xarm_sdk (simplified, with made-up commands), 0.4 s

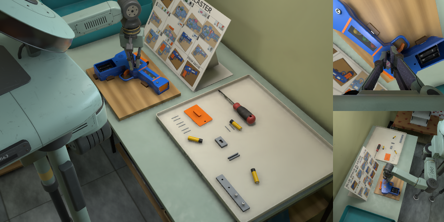R 586 283 76, -1 0 -100, -74 67 1, 8. Base. Camera -41 -734 1004, 43 56 -71, 78 -62 -3
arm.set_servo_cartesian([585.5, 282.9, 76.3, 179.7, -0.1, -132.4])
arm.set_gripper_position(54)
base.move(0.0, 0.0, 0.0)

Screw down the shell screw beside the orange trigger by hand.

arm.set_servo_cartesian([588.0, 277.3, 76.2, 179.8, -0.1, -180.2])
arm.set_gripper_position(1)
